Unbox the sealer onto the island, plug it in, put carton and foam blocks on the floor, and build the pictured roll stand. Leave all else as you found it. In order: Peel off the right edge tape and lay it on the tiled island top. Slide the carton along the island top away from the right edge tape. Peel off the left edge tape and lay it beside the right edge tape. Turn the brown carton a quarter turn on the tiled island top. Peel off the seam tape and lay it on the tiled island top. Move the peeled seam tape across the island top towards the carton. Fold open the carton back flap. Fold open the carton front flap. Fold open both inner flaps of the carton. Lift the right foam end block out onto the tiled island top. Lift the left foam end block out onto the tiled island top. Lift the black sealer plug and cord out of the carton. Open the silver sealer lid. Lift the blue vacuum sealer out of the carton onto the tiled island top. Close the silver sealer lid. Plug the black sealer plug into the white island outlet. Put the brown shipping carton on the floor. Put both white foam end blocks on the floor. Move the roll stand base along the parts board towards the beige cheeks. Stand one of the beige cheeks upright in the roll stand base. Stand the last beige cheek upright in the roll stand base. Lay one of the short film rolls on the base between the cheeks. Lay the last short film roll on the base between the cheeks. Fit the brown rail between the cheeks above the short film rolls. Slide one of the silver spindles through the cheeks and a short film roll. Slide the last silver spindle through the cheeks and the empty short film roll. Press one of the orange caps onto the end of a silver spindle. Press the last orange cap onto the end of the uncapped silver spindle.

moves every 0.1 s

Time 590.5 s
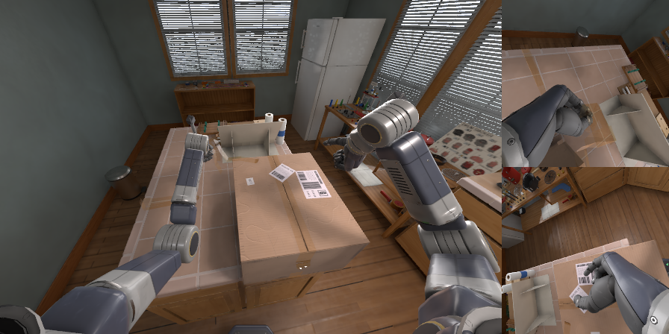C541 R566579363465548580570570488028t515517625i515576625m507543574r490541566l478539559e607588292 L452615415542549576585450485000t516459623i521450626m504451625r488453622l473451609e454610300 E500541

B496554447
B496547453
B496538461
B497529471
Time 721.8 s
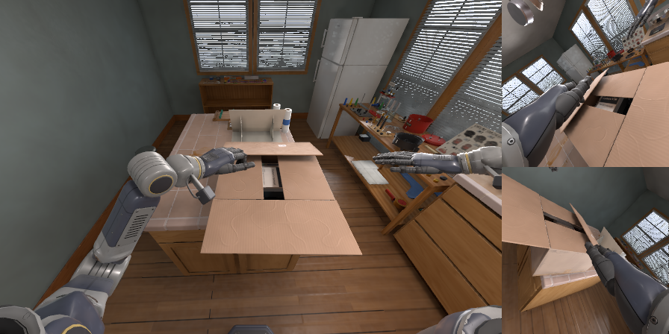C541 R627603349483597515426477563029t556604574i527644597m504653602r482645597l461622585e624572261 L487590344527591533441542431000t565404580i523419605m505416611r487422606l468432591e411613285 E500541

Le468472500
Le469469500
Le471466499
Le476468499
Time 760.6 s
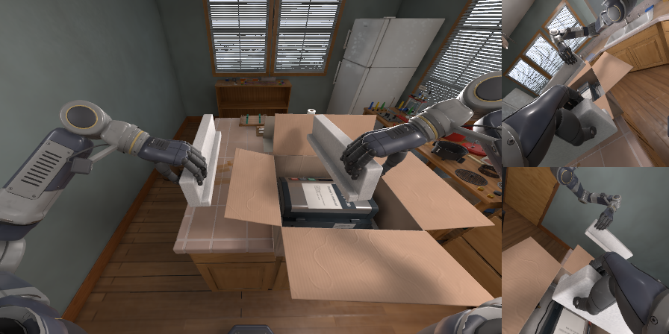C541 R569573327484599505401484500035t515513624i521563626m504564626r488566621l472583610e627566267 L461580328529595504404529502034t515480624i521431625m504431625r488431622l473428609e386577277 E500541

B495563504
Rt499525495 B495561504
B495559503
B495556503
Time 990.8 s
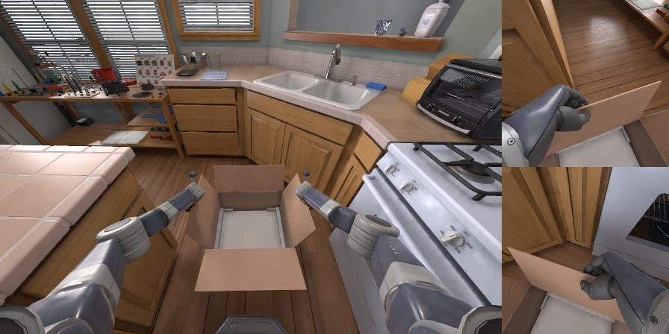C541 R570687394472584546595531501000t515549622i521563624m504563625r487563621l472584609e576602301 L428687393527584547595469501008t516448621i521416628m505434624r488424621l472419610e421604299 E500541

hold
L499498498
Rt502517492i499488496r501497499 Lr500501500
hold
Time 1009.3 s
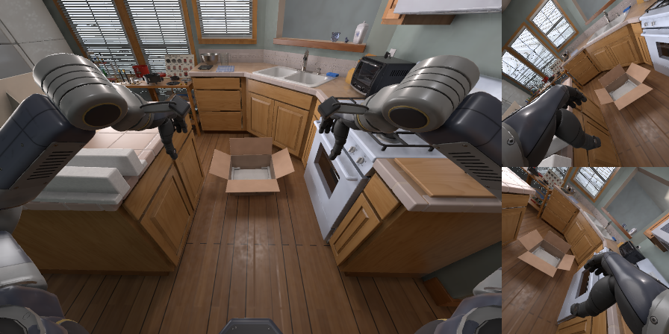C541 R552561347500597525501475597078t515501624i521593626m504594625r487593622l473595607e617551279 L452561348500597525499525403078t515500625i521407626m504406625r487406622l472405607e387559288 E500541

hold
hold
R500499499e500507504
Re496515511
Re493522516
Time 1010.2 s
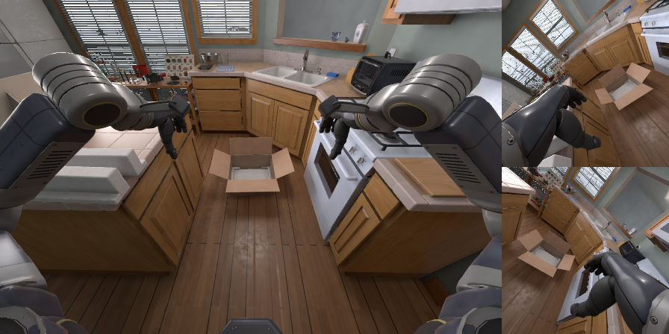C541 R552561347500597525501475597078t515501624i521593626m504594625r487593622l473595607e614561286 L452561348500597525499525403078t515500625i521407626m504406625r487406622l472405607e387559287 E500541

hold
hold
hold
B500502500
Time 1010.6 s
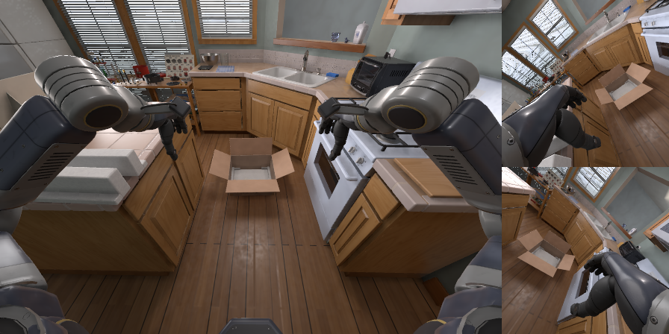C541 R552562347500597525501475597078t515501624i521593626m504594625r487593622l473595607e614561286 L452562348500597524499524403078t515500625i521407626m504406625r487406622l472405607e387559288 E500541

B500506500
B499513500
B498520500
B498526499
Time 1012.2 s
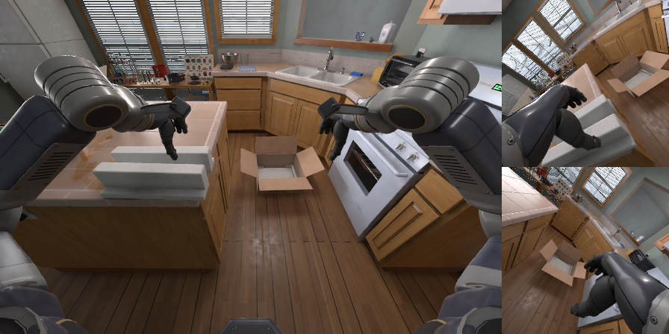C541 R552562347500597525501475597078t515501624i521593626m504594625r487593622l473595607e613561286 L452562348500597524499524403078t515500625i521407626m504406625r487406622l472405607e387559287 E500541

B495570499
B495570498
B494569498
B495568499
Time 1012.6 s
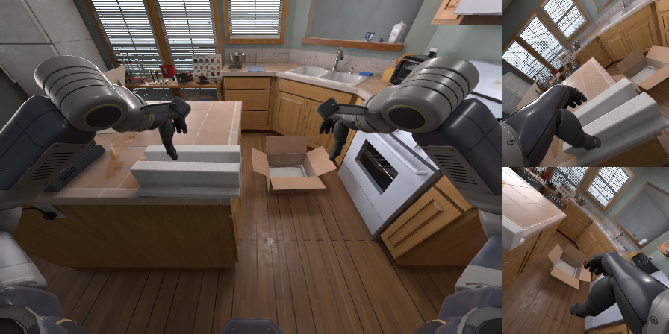C541 R552562347500597525501475597078t515501624i521593626m504594625r487593622l473595607e614561286 L452562348500597524499524403078t515500625i521407626m504406625r487406622l472405607e387559287 E500541

B495566499
B495563499
R501500499 B495560499
B496557499
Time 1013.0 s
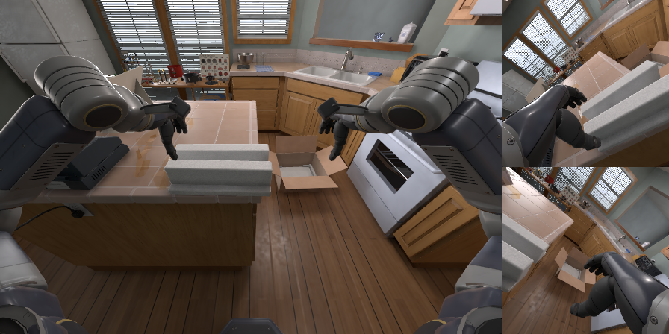C541 R552561347500597525501475597078t515501624i521593626m504594625r487593622l473595607e614561286 L452562348500597525499525403078t515500625i521407626m504406625r487406622l472405607e388559288 E500541

L502499499 B496554499
B497549499
B497544499
B497539499
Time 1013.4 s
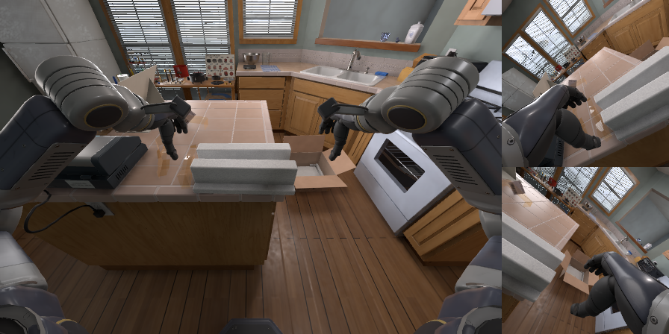C541 R552562347501597525501475597078t515501624i521593626m504594625r487593622l473595607e617561286 L452562348501597524499524403078t515500625i521407626m504406625r487406622l472405607e390559288 E500541

B497534499
B498528499
B498521500
B499515500
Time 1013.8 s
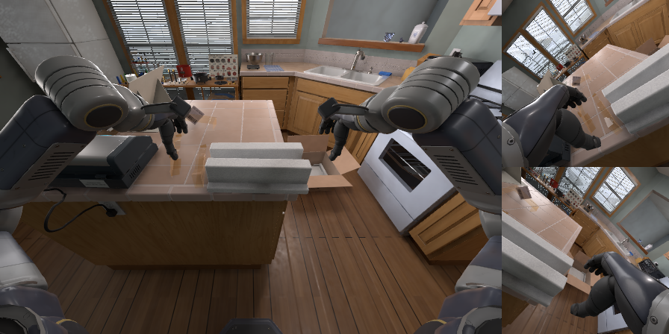C541 R552561347501597525501475597078t515501624i521593626m504594625r487593622l473595607e615561286 L452562348501597525499525403078t515500625i521407626m504406625r487406622l472405607e389559288 E500541

B499509500
hold
hold
R501501500t500499500i500501500r500501500l500501500 L503500499t500501500i500499500r500499500l500499499
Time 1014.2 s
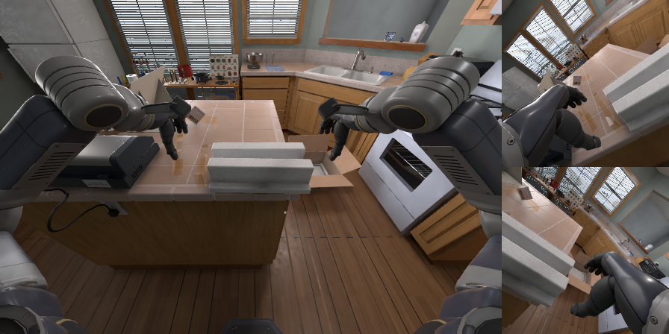C541 R552562347500597525501475597078t515501624i521593626m504594625r487593622l473595607e614561286 L452562348500597525499525403078t515500625i521407626m504406625r487406622l472405607e387559288 E500541

R496505511m500501500 L508505504
R491511523 L513511509
R487517535 L520518515
R485521543 L526522518
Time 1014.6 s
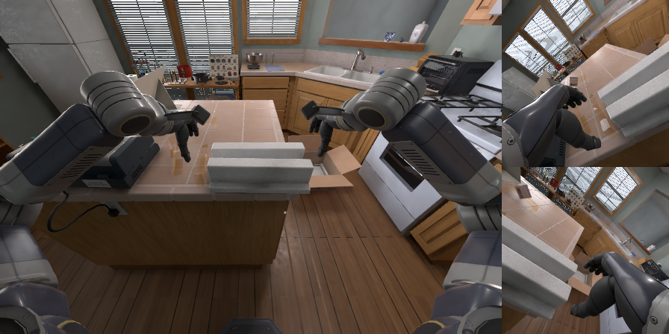C541 R548568359500597525501475597080t514500624i521594626m504594625r487594622l473594607e610564291 L459568353500597524499524403080t515501625i521406626m504406625r487405622l473408608e391560292 E500541

R484523546500499500500e481507520 L528523518500499500500
R484524546e479506520 L529522518
R484523546e479507519 L529522518
R483523545e475507520 L528523518e521505518
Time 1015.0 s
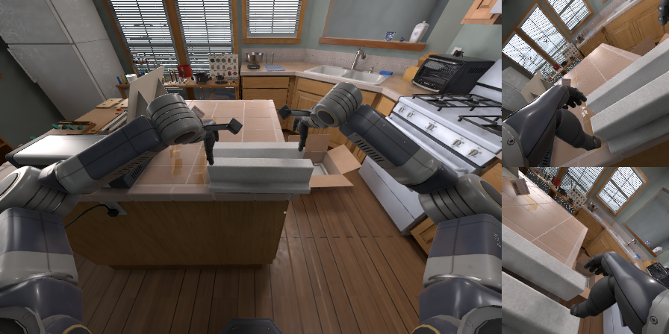C541 R540578380500597524500476597080t514500624i521594626m504594625r487594622l473594607e601566299 L472578362500597524500524403080t515501625i521406626m504406625r487405622l473408608e400562301 E500541

R484525542e476509518 L525526516e520507513
R487528536 L521528514
R492528523 L514527508
R496526510 L506525503
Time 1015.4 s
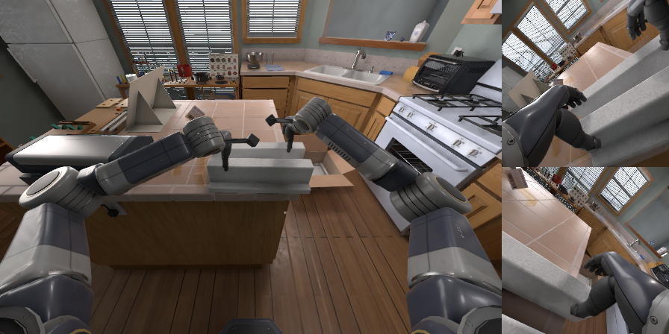C541 R536591394500597524500476597080t514500624i521594626m504594625r487594622l473594607e592571305 L480591367500597524500524403080t515501625i521406626m504406625r487405622l473408608e407567305 E500541

R498524501 L502525499m500499500
R500524499 L500525498e498512497
R501522499500499500500 L500522499
R500517499t501505500i500497500m500496500r500496500l500496502e500508498 L500516499t500497500i500503500m500504500r500504500l499505501
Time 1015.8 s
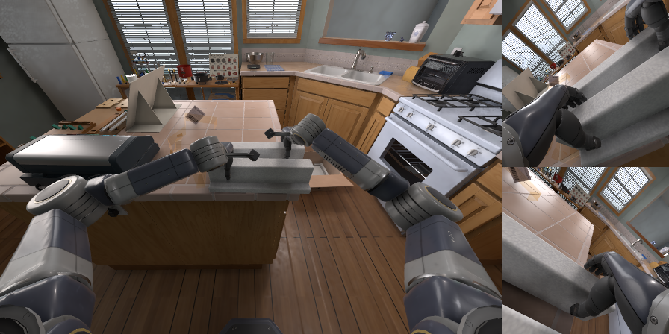C541 R536601394500597524499476597079t514500624i521594626m504594625r487594622l473594607e592578304 L480601367500597524500524403080t515501625i521406626m504406625r487405622l473408608e406573305 E500541

R500509499t501513500i500489500m500488500r500488500l500488502e500503499 L499509499t500490500i500511500m500512500r500512500l499513501
Rt500513500i500489500m500488500r500488500 Lt500490500i500511500m500512500r500512500
Rt500512500i500489500m500488500r500488500l500488500 Lt500490500i500511500m500512500r500512500l500495499
Rt499500500i500489500m500488500r500488500 Lt500491500i500511500m500512500r500512500
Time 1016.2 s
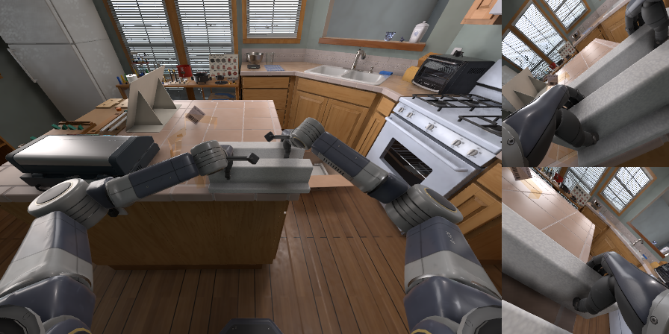C541 R536603394500597524499476597055t515512624i521582626m504581625r487581622l473581609e592579304 L480603367500597524500524403057t515491625i521418626m504419625r487419622l472417610e406574304 E500541

Rt500497500i500488500m500488500r500488500l500504500 L500499499t500504500i500512500m500512500r500512500
Rt500499500m500496500r500495500l500504500 Lt500502500m500501500r500501500
Rt500513499i500499499m500502499l500501500 Lt500489499i500501499m500499499r500501499
Rt501525497i500497499m500501499r500501500l500501500 Lt501474497i500502499m501501499r500503499
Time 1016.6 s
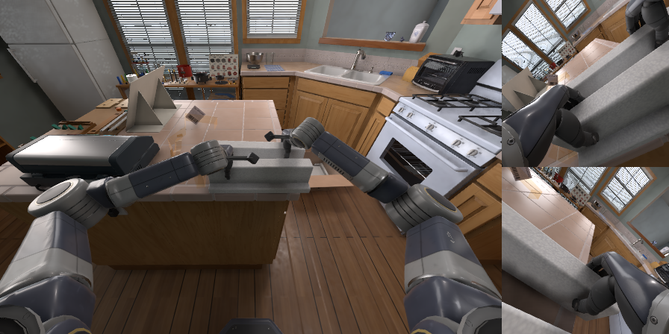C541 R536603394500597524499476597048t515511624i521575626m504575625r487573622l472581609e592578304 L480603367500597524500524403050t515490625i521425625m504425625r487425622l473411609e406574304 E500541

Rt502531494i500492498m501496498l500499500 Lt501470495i500507498m501505498r500503499l500499500
Rt501526495i500489498m501493498r501496499 Lt501475496i500511498m500506498
Rt501526495i499483497m500488498l501500500 Lt500474495i500516497m500511498r501504499
Rt500524495l500499500 Lm500511498
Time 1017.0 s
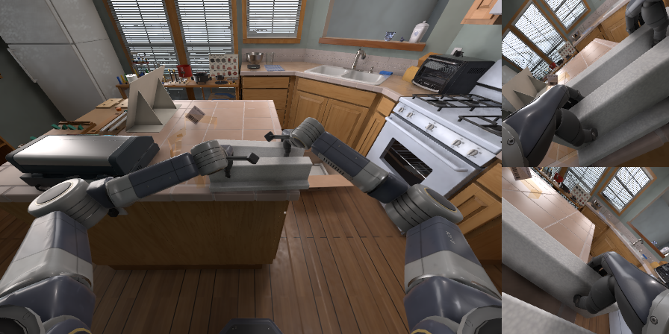C541 R536603394500597524499476597042t516517624i521575625m504574625r487574622l473581609e592579304 L480603367500597524500524403043t516484625i521426625m504426625r487425621l473411609e406574304 E500541

Rm500490498r500496499l500499500 Lr500504500
Rt500524495i500487497r500497499l499500500 Lt500475494l500501500
Rm501493498l500499500
Lr500504499
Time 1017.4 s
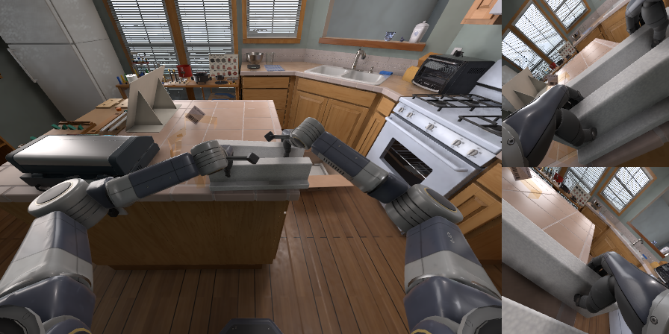C541 R536603394500597524499476597037t516519624i521572625m504571625r487571621l472580609e592579304 L480603367500597524500524403038t516482624i521428625m504428625r487427621l473412609e406574304 E500541

Ll500501500
hold
Rt501524494i500485497m500490498r500498500
hold
Lt499479495l500501500
Rt501525494r500497500 Lt500476495i499515497m500510498
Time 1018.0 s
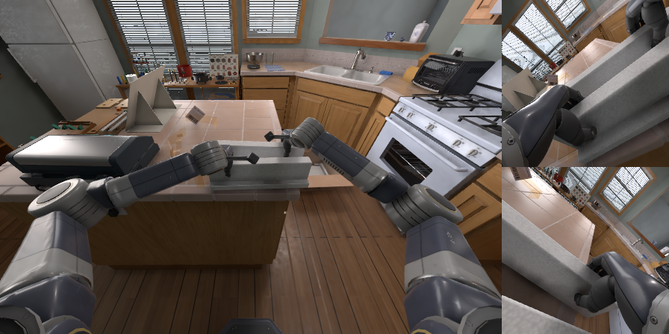C541 R536603394500597524499476597035t516520624i521570625m504569625r487570621l472580609e592579304 L480603367500597524500524403036t516481624i521429625m504429625r487429621l473413609e406574304 E500541

hold
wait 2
Lt500475494i500512497m501508498r501503500l500501500
R499499498
hold
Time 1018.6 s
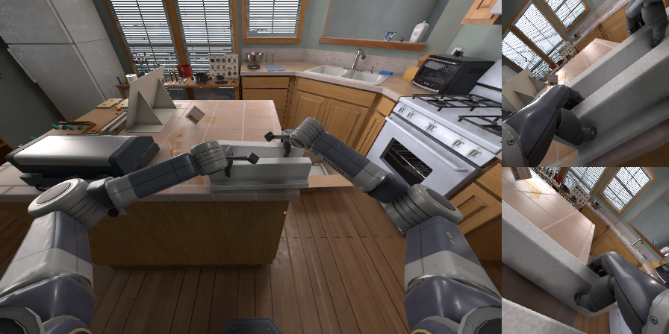C541 R535603394500597524499476597034t516520624i521570625m504569625r487569622l472580609e592579304 L480603367500597524500524403035t516481625i521431625m504431625r488430621l473415609e406574304 E500541

hold
hold
R500490499 L500490497
R500480499 L500480495
R500471498 L500471492
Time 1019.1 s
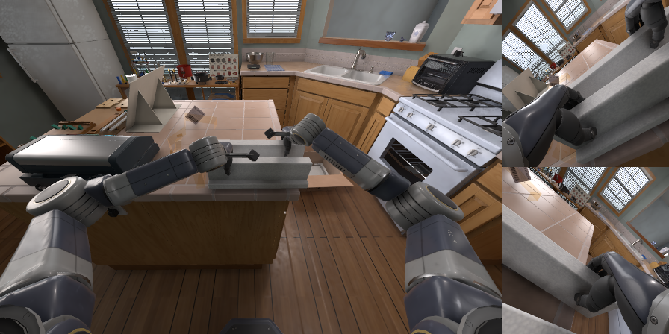C541 R536600394500597524499476597034t515520624i521570625m504569625r487569622l472580609e592577304 L480600367500597524500524403035t516481624i521431625m504431625r488430621l473415609e406572304 E500541

R500466498e497481505 L500466491e501481504
R499469499e497481505 L500470492
R500477499e497485504 L500477494
R500488499e498493502 L500487497
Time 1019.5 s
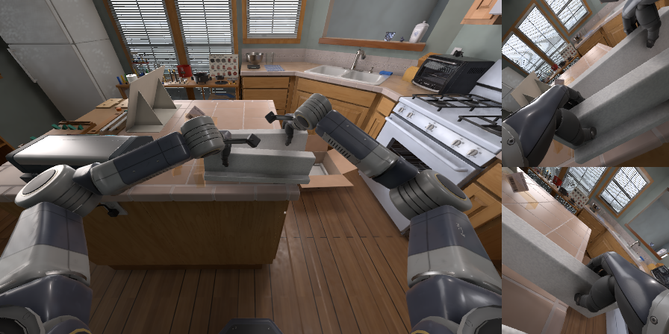C541 R535586394500597524499476597034t515520624i521570625m504569625r487569622l472580609e592569306 L480586364500597524500524403035t515481624i521431625m504431625r488430621l473415609e407565306 E500541

hold
hold
hold
hold
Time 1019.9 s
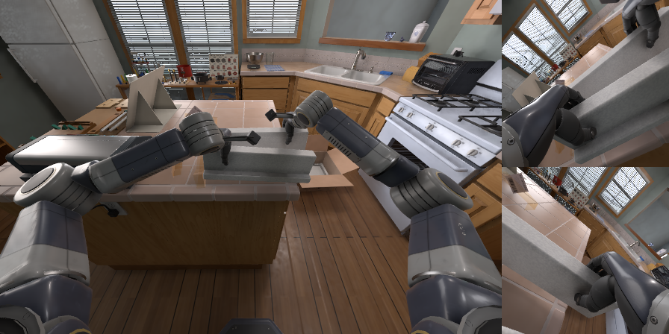C541 R535586394500597524499476597034t515520624i521570625m504569625r487569622l472580609e591569306 L480585364500597524500524403035t515481624i521431625m504431625r488430621l473415609e407565306 E500541

R507496491 L494496487
R514494482 L487492475
R520492474 L481488464
R524491469500500501500 L477486457e477497482
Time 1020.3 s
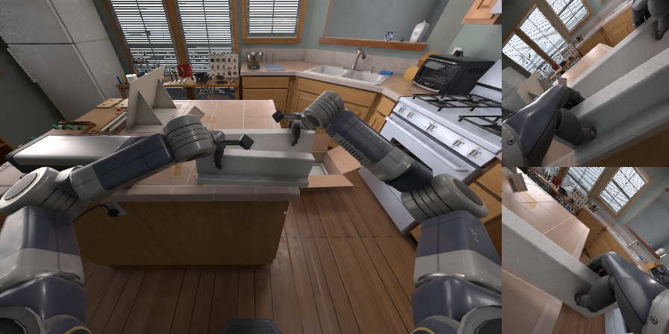C541 R539584389500597524499476597034t515520624i521570625m504569625r487569622l472580609e597570301 L476583356500597524500524403035t515481624i521431625m504431625r488430621l473415609e401565302 E500541

R528491468 L471488456e473497476
R531493468 L465491459
R532496470e524506473 L458496466
R533499472e524505470 L453500473
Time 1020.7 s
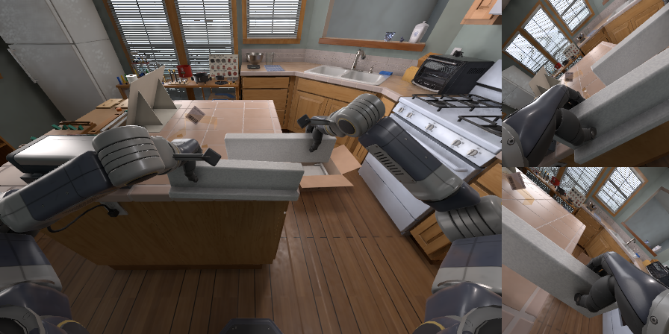C541 R554581374499597525499475597034t515520624i521570625m504569625r487569622l472580609e609573290 L460579337500597525500525403035t515481624i521431625m504431625r488430621l473415609e388567288 E500541

R534500472 L450502476
R534500473 L450503477t502475494r499503500l500501500
R534501473 L450503478e483530437
R534501472 L450504478
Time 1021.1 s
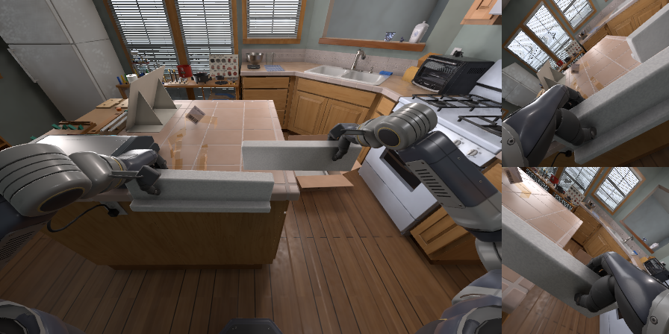C541 R570581362499597525499475597034t515520624i521570625m504569625r487569622l472580609e619577275 L438580327500597525500525403035t515481624i521431625m504431625r487431622l473416609e377580262 E500541

R533502469t502525493r500497499 L453506478
R529504464e510513460 L459508481
R518507456e508514456 L474512487
R507509449 L489515493
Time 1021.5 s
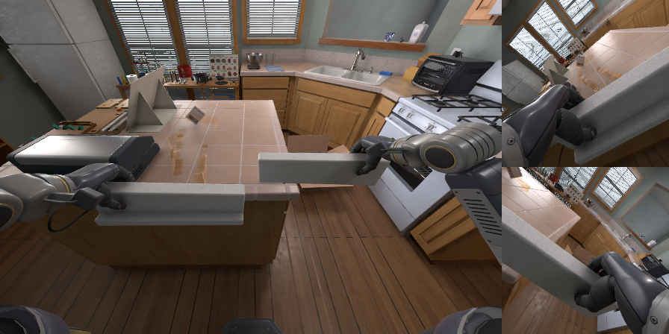C541 R582583346500597525499475597034t516520624i521570625m504569625r487569621l472580609e623584257 L420584320500597525500525403035t515481624i521431625m504431625r487431622l473416609e379594241 E500541

R502510447 L497517497m500508497r501504499l500501500
R501512447 L500519498
R500520451499500500500 L500525498500499500500
R500528459e473545464 L499532497499499500500e526535487
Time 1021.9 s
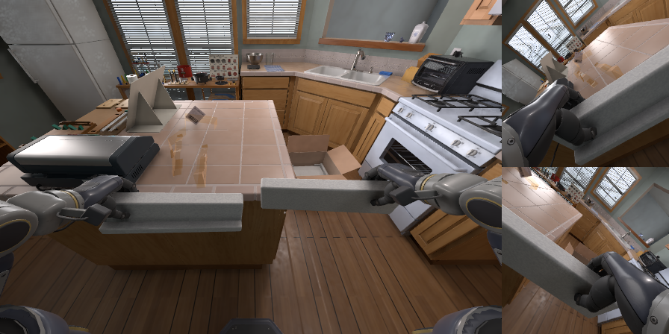C541 R582590323500597525499475597034t516520624i521570625m504569625r487569621l472580609e619596236 L420594319500597524500524403035t516481625i521431625m504432625r488432621l473417609e385604236 E500541

R500539476498500500500e458559481 L499539498e538544487
R499546493e452555487 L500544500499500500500e546543482
R499541501498500500500e460537487 L501538500
R500530501 L501527499499500500500
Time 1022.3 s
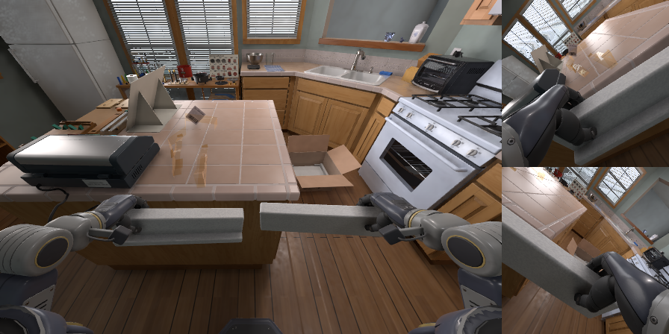C541 R582608318500597523500477597034t516521624i521570625m504569625r487569621l472580609e600618228 L420611319500597523501523403035t516481625i521431625m504432625r488432621l473417609e403621228 E500541

R500525500499500500500e469521493 L500522499e543527501
R500524500e455529504 L499522499e567537516
R500525501e434537517 L499524499499500500500e581534524
R500527501499500500500e421533524 L500526499e582522526
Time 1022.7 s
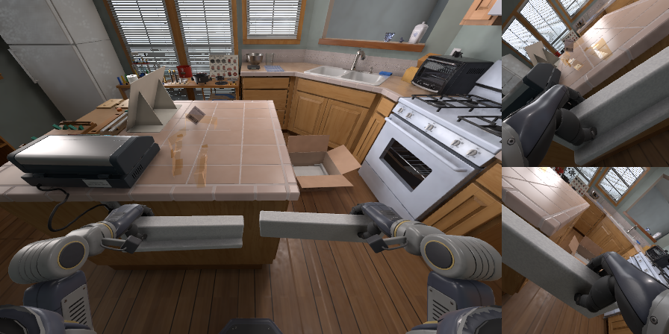C541 R582619319500597522500478597034t516521624i521570625m504569625r487569621l472580609e579631230 L419622319500598522501522402035t516481625i521431625m504432625r488432621l473417609e430635233 E500541

R500529500e420521525 L501527499498500500500
R499530500499500500500 L501528499
R499536500499500500500 L500534499e564494516
R499544501498500500500e435493515 L501541499499500500500e551490505
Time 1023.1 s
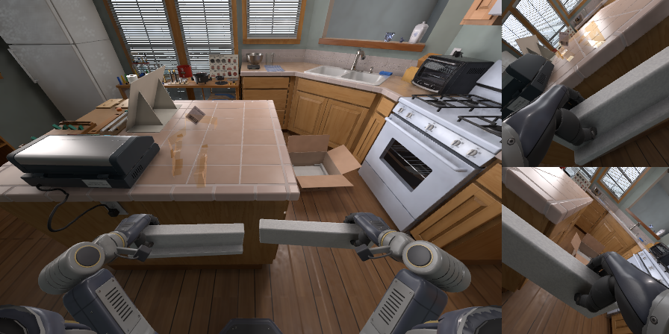C541 R582634319500598521500479598034t516521624i521570625m504569625r487569621l472580609e543637241 L419635319500598521501521402035t516481625i521431625m504432625r488432621l473417609e462636242 E500541

R498550502e455491502 L501547500498501500500t500474493m500507498r500502500l500501500e536490495
R498553501498499500500e470492493 L500549500498500501500e522493490
R499553501498500500500e484495489 L500551500498500501500e513495488
R500552503498500500500e492497490 L500551502498500500500
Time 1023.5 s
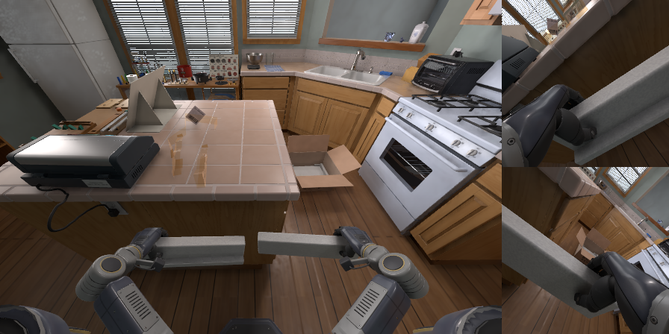C541 R582658320499598517500483598034t516521624i521570625m504569625r487569621l472580609e529633239 L420658319500598517500517402035t516481624i521431625m503432625r488431622l472418609e474632239 E500541

R501553504498500500500 L500551503498500500500
R501553504498500499500 L500552504498500500500i500513497r500504499l500501500
R499553505498500499500 L500552505498500500500
R499552505498501500500 L499552505498499500500
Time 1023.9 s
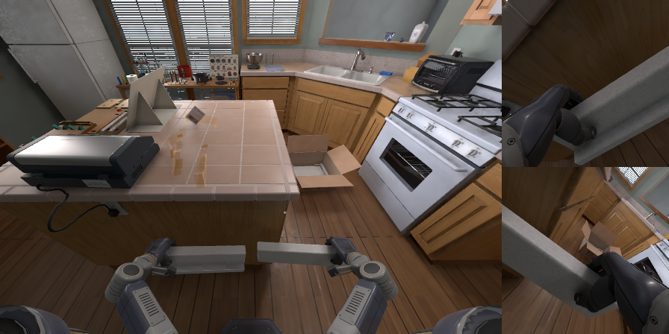C541 R582682322500599514499486599034t516521624i521570625m504569625r487569621l472580609e529633238 L419682321500599514500514401035t516481624i521431625m503432625r487432622l472419609e474632238 E500541

R500552505498501500500e512504502 L500552505498500500500e488505502
R500552505498500500500e517505503 L500552505497500500500e484506503
R500552506498500500500t501525493r500499500e524506501 L500552506
R500551506498500500500e531506500 L500552506498500500500
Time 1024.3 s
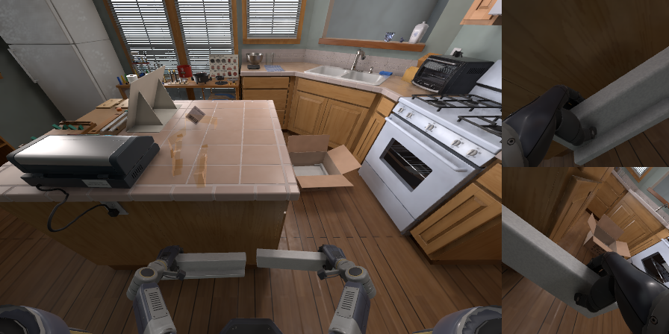C541 R582703324499599510500490599034t516521624i521570625m504569625r487569621l472580609e537636238 L419703324500600510500510400035t516481624i521431625m503432625r487432622l472419609e466635239 E500541

R500545504498500500500 L500545504498500500500
R500535502498500500500 L500534503499500500500
R500520501 L501520501499500500500
R500506500 L500507500
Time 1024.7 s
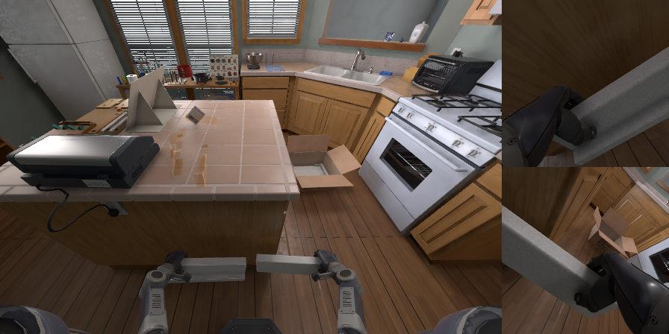C541 R582722326499600507500493600034t516521624i521570625m504569625r487569621l472580609e549637239 L419722325500600507500507400035t516481624i521431625m503432625r487432622l472419609e454637239 E500541

Lt499475494m501507498l500501500
hold
hold
hold
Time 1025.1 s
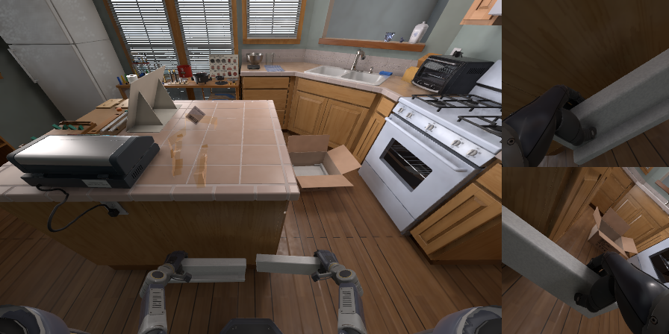C541 R582722326500600507500493600034t516521624i521570625m504569625r487569621l472580609e549637239 L419722325500600507501507400035t515481625i521431625m504432625r487432622l472419609e454637239 E500541

R500500500
R500502500 L500501499
R500505499e499506500 L500505499e501505500
R499508499e497510500 L500508500e502510500
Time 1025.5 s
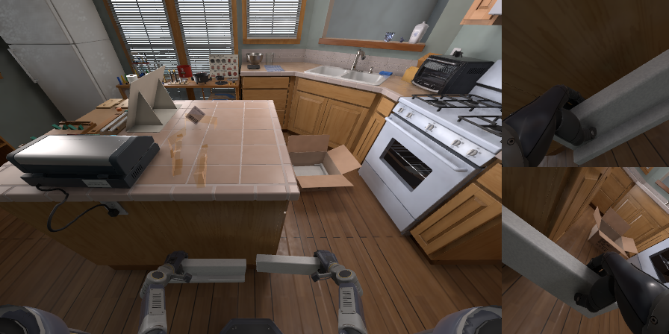C541 R582723326500600507500493600034t516521624i521570625m504569625r487569621l472580609e549638239 L419722325500600507501507400035t515481625i521431625m504432625r487432622l472419609e453638239 E500541

R499510500e498513500 L500511500e501513500
R500513500e500515500 L500513499e500515499
R501517499e500518500 L500517499e500518499
R501520499e501520500 L500520500e500520500
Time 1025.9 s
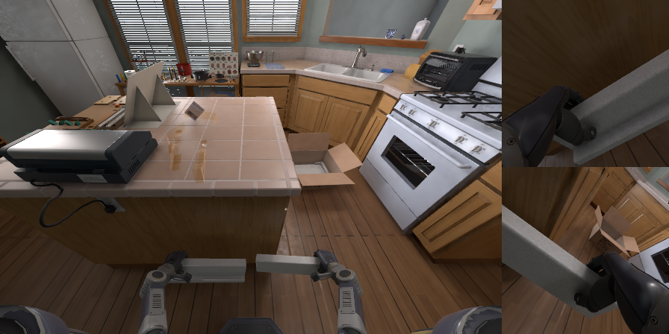C541 R582722326500600507500493600034t516521624i521570625m504569625r487569621l472580609e549637239 L420722325500600507500507400035t515481625i521431625m504432625r487432622l472419609e454637239 E500541

R500522500e502521500 L499522499e498521500
R500525500e504521500 L500525499e496521500
R500524499e504521500 L501525500e496521500
R499522499e502520500 L499522499e498520500
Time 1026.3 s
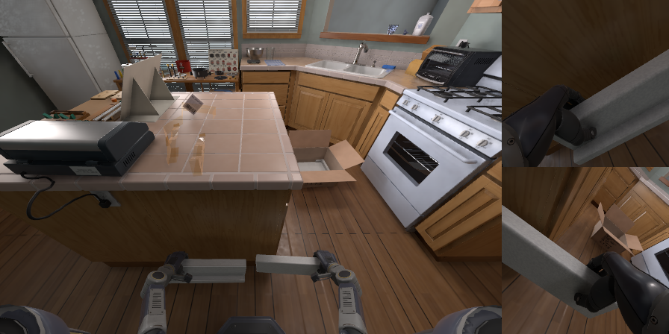C541 R581724326499600507499493600034t516521624i521570625m504569625r487569621l472580609e550637239 L419724325500600507501507400035t515481625i521431625m504432625r487432622l472419609e452637239 E500541

R501520500e501520500 L500519499e500520500
R500519500e500520500 L500519500t501474493i500512497l500501500e501520500
R500519500e499520500 L501520500e500520500
R500519499e500520500 L500520499e499520499
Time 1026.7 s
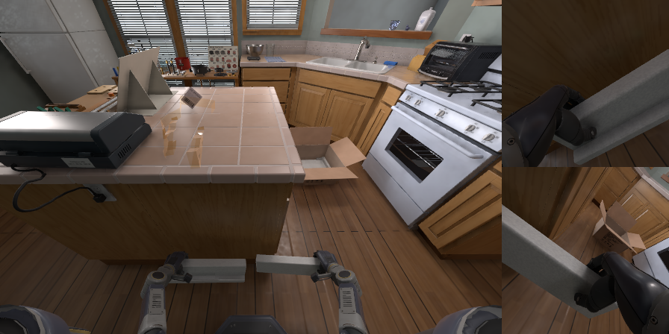C541 R582724326499600507500493600034t516521624i521570625m504569625r487569621l472580609e551638239 L419724325500600507501507400035t515481625i521431625m504432625r487432622l472420609e452638239 E500541

R500519499e500520500 L501518500e500520499
R501519500t500525493r501498500e500520500 L500519500e500520500
R499519500e500520500 L500519499e501520500
R500518500e499520500 L499518499e501520500
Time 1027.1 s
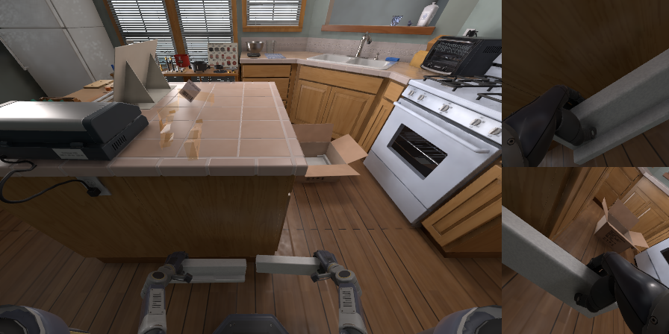C541 R582724326499600507500493600034t516521624i521570625m504569625r488569622l472580609e551638239 L419724325500600507501507400035t515481624i521431625m504432625r487432622l472420609e452638239 E500541

R500519500e500520500 L500520500e500520500
R500520499e500520500 L500520500e500520500
R501519499e500520499 L500519499e500520499
R500520500e501520500 L501520500e499520499
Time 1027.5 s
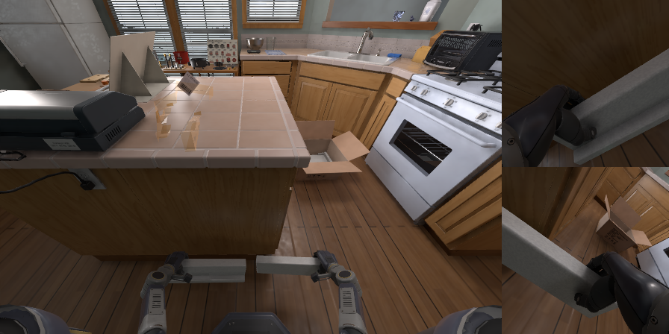C541 R582724326499600507500493600034t515521624i521570625m504569625r488569622l472580609e550637239 L419724325500600507501507400035t515481624i521431625m504432625r487432622l472420609e453637239 E500541

R500520500e500520500 L500520500e500520500
R499519500e499520499 L499519499e501520500
R500520499e500520499 L500520500e500520499
R500519499e500520499 L500519500e500520499
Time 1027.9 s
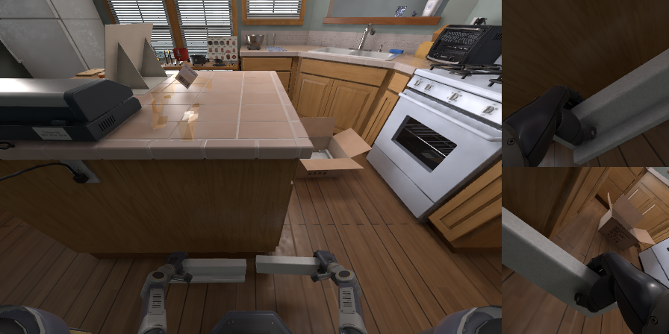C541 R582724326499600507500493600034t515521624i521570625m504569625r488569622l472580609e550637239 L420724325500600507500507400035t515481624i521431625m504432625r487432622l472420609e452637239 E500541

R500518500e500520500 L500518499e501520499
R500520500e501520500 L501520500e500520499
R500521500e501520500 L500521500e499520500
R500519500e500520500 L499519499e500520500
